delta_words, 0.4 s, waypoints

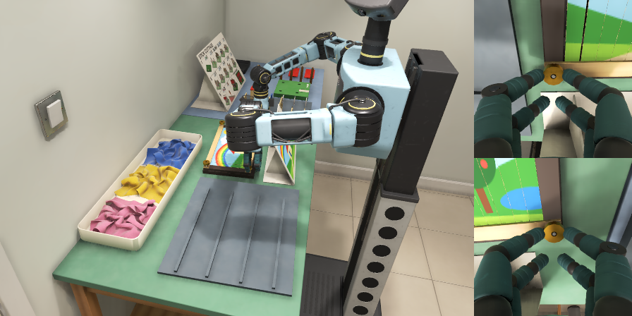R 124 748 1376, 8 100 -2, 23 0 97, 20, tips 18 -17 131, 19 19 131, -19 13 129, -19 -13 129. L 78 749 1066, 8 100 -1, 18 0 98, 19, tips 19 18 131, 19 -17 131, -19 -12 129, -19 11 129. Base. Camera 798, 1 56 83, 100 -2 0

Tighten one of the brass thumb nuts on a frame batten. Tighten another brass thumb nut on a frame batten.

R right 1 down 1 near 1 cw 3 open 5t500497500i500504500m500504500r500497500 L near 1 cw 3 close 15t500495499i501509497m500501500r500499500 B500500500
